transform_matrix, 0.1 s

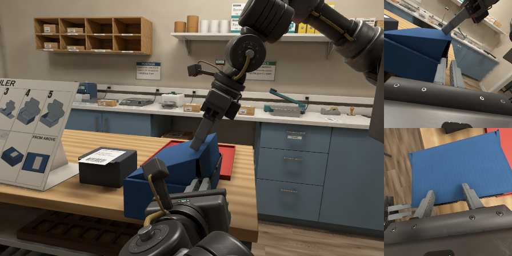R 543 12 155, 41 0 -91, 0 -100 0, 60. L 514 139 104, 0 -100 0, -97 0 24, 10. Base. Camera 446 566 298, 20 -96 -20, -98 -21 4
right matrix: 0.913 -0.003 0.407 0.543 -0.004 -1.000 0.001 0.012 0.407 -0.002 -0.913 0.155; gripper: 0.060
left matrix: 0.244 -0.970 -0.001 0.514 0.001 0.002 -1.000 0.139 0.970 0.244 0.002 0.104; gripper: 0.010
base: 0.000 0.000 0.000

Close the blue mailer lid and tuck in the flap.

right matrix: 0.918 -0.003 0.396 0.542 -0.003 -1.000 0.000 0.012 0.396 -0.001 -0.918 0.148
left matrix: 0.244 -0.970 -0.002 0.514 0.001 0.002 -1.000 0.139 0.970 0.244 0.002 0.104
